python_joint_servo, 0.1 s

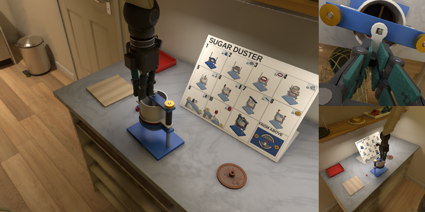R joints 154 12 -21 132 -3 -21 10, 499 -411 230, -2 1 -100, -52 -86 0, 11. Torso joints 774. Base. Camera -46 -654 680, 72 25 -65, 33 -94 0
arm.servo_j([2.691, 0.214, -0.364, 2.306, -0.052, -0.362, 0.173])
arm.gripper.move(0.011)
torso.move(0.774)
base.move(0.000, 0.000, 0.000)

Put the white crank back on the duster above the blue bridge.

arm.servo_j([2.680, 0.219, -0.363, 2.307, -0.052, -0.349, 0.172])
arm.gripper.move(0.007)
